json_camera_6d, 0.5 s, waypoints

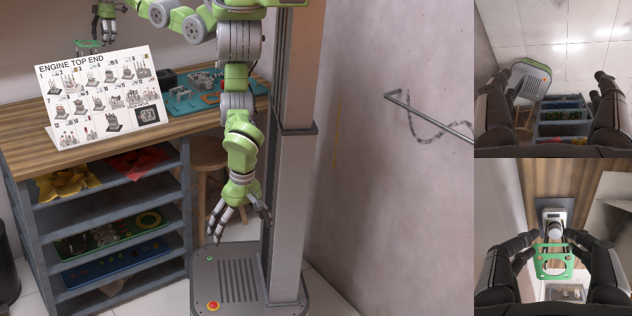R -532 -471 2077, -18 88 44, 59 45 -67, 36, tips 18 -28 145, 18 24 145, -18 41 147, -18 -39 147. L 8 173 1315, -3 84 54, -89 23 -40, 126, tips 18 74 147, 18 -74 147, -18 -74 147, -18 74 147. Base. Camera 1782, 2 -84 -54
{"right": {"position": [-0.532, -0.471, 2.077], "rotation": [0.790, -0.133, 0.598, 0.585, 0.454, -0.672], "gripper": 0.036, "thumb": [0.018, -0.028, 0.145], "index": [0.018, 0.024, 0.145], "middle": [-0.018, 0.041, 0.147], "ring": [-0.018, -0.039, 0.147]}, "left": {"position": [0.008, 0.173, 1.315], "rotation": [0.462, 0.491, -0.739, -0.887, 0.231, -0.401], "gripper": 0.126, "thumb": [0.018, 0.074, 0.147], "index": [0.018, -0.074, 0.147], "middle": [-0.018, -0.074, 0.147], "ring": [-0.018, 0.074, 0.147]}, "base": [0.000, 0.000, 0.000]}

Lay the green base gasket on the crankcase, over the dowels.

{"right": {"position": [-0.534, -0.460, 2.075], "rotation": [0.792, -0.141, 0.595, 0.586, 0.450, -0.674], "gripper": 0.035, "thumb": [0.018, -0.028, 0.145], "index": [0.018, 0.023, 0.145], "middle": [-0.018, 0.023, 0.144], "ring": [-0.018, -0.022, 0.144]}, "left": {"position": [0.008, 0.173, 1.316], "rotation": [0.462, 0.491, -0.739, -0.887, 0.230, -0.401], "gripper": 0.126, "thumb": [0.018, 0.074, 0.147], "index": [0.018, -0.074, 0.147], "middle": [-0.018, -0.074, 0.147], "ring": [-0.018, 0.074, 0.147]}, "base": [0.000, 0.000, 0.000]}
